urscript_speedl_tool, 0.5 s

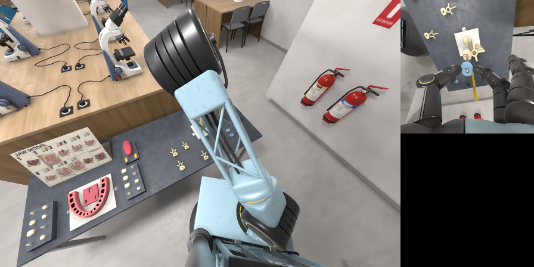R 22 619 677, -1 100 0, -23 0 97, 23, tips 0 -24 175, 30 94 176, 0 22 178, -30 95 176. Camera 998, 0 84 54, 100 0 0

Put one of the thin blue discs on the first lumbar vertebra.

speedl(in_tool([0.000, 0.000, 0.013, 0.00, 0.00, 0.00]), a=5)
rq_move(241)
set_thumb([0.000, 0.000, 0.000])
set_index([0.000, 0.000, 0.000])
set_middle([0.000, 0.000, 0.000])
set_ring([0.000, 0.000, 0.000])
